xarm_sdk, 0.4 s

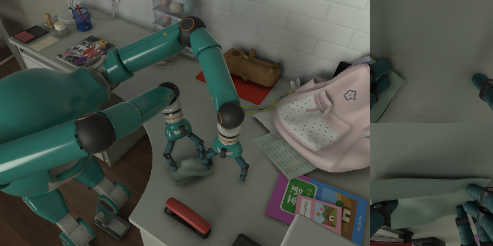R 420 224 24, 46 -22 -86, 40 92 -3, 80, tips 0 -49 145, 12 49 147, -12 47 147. L 541 264 20, 6 -6 -100, 99 12 6, 99, tips 0 59 146, 12 -57 146, -12 -59 147. Camera 754 -259 829, -40 56 -73, 82 57 -1
right.set_servo_cartesian([419.6, 223.6, 24.3, -178.3, 31.0, 157.6])
right.set_gripper_position(540)
right.move_thumb(0.0, -49.2, 145.1)
right.move_index(11.5, 48.6, 146.6)
right.move_middle(-11.5, 47.4, 146.8)
left.set_servo_cartesian([540.7, 264.0, 19.9, 176.8, 3.6, 96.9])
left.set_gripper_position(670)
left.move_thumb(0.0, 58.6, 145.7)
left.move_index(11.5, -57.1, 146.2)
left.move_middle(-11.5, -58.5, 146.6)

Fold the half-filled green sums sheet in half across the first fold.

right.set_servo_cartesian([417.4, 224.3, 19.3, -177.0, 30.7, 155.9])
right.set_gripper_position(578)
right.move_thumb(0.0, -51.6, 146.1)
right.move_index(11.5, 54.2, 146.7)
right.move_middle(-11.5, 47.8, 146.8)
left.set_servo_cartesian([542.1, 266.2, 12.6, 175.4, 3.7, 96.7])
left.set_gripper_position(566)
left.move_thumb(0.0, 57.9, 145.6)
left.move_index(11.5, -49.0, 149.1)
left.move_middle(-11.5, -55.8, 146.5)
